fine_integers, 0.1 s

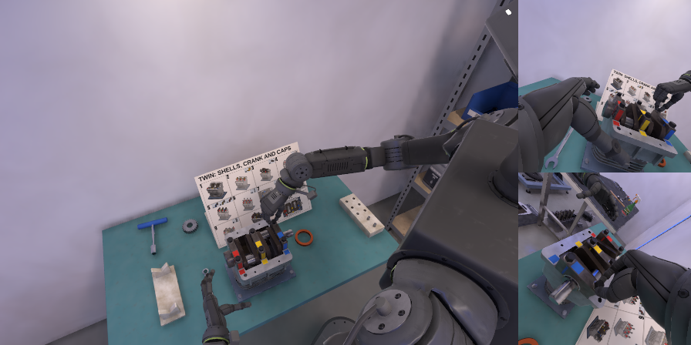R 465 -33 226, 0 0 -100, 30 96 0, 3, tips 12 29 104, 13 50 105, 5 38 59, -9 35 52, -18 34 47. L 417 206 226, 13 -92 -36, -98 -7 -19, 81, tips 12 25 95, 18 -104 95, 3 -104 96, -10 -104 93, -24 -101 75. Base. Camera 138 363 976, 48 -50 -72, -75 -66 -4
46454,-3290,22620,4683,31030,-9,256,1193,2874,10445,1348,5027,10506,539,3754,5869,-858,3470,5191,-1827,3381,4732,41666,20570,22640,14759,-15767,12213,8060,1236,2507,9496,1759,-10352,9525,344,-10390,9624,-1036,-10449,9284,-2435,-10073,7516,0,0,0

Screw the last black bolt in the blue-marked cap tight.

46425,-3313,22656,4689,31028,-9,355,1389,2625,10448,1251,5277,10506,538,3748,5782,-863,3517,5151,-1809,3382,4745,41660,20560,22643,14760,-15773,12214,8060,1290,2585,9403,1750,-10383,9484,353,-10473,9638,-1038,-10452,9280,-2434,-10028,7577,2,-2,-1
